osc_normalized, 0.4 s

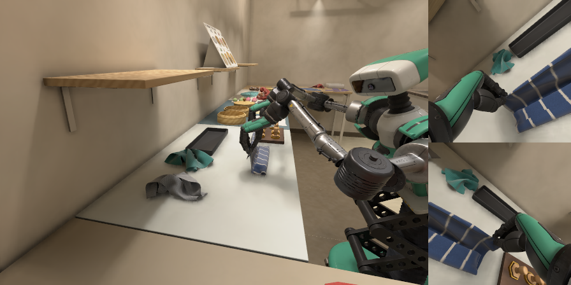R 642 -129 111, 8 0 -100, 100 0 8, 0, tips 16 42 125, 25 51 126, 5 49 127, -12 47 121, -27 49 109. L 639 124 95, 9 0 -100, -100 0 -9, 0, tips 16 -39 125, 26 -48 125, 4 -47 125, -13 -47 122, -28 -49 109. Base. Camera 552 956 406, 24 -91 -33, -97 -26 0

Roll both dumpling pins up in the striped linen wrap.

[-0.011, 0.003, 0.004, -0.002, -0.001, -0.006, 1.00, 0.000, 0.000, 0.000, 0.000, 0.000, 0.000, 0.000, 0.000, 0.000, 0.000, 0.000, 0.000, 0.000, 0.000, 0.000, -0.013, 0.000, 0.004, 0.000, 0.000, 0.000, 1.00, 0.000, 0.000, 0.000, 0.000, 0.000, 0.000, 0.000, 0.000, 0.000, 0.000, 0.000, 0.000, 0.000, 0.000, 0.000, 0.000, 0.000, 0.000]
